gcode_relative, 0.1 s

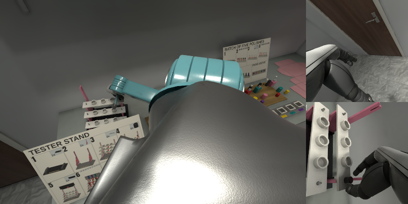R 406 -530 154, -10 -36 -93, 96 -27 0, 14, tips 15 27 124, 16 67 126, 6 44 73. L 443 235 552, 0 0 -100, -100 0 0, 96, tips 15 12 123, 21 -106 124, 4 -106 125. Base. Head -71 50. Camera 47 -73 749, 21 -61 -76, -95 -32 0

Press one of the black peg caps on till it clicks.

T1 G91 G1 X6.5 Y-1.6 Z1.9 A0.0 B0.0 C0.0 S14.0
